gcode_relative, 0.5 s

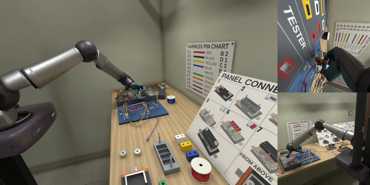R 612 259 63, 1 -79 -62, 100 0 1, 0, tips 16 41 105, 20 51 108, 7 44 68, -10 41 60, -21 41 55. Base. Camera 482 -495 405, 13 93 -35, 98 -18 -12

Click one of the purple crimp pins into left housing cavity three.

G91 G1 X-3.2 Y0.7 Z-6.5
M100 (thumb) 0.3 2.6 -1.0
M100 (index) 0.2 -1.4 -1.6
M100 (ring) 0.6 0.0 1.3
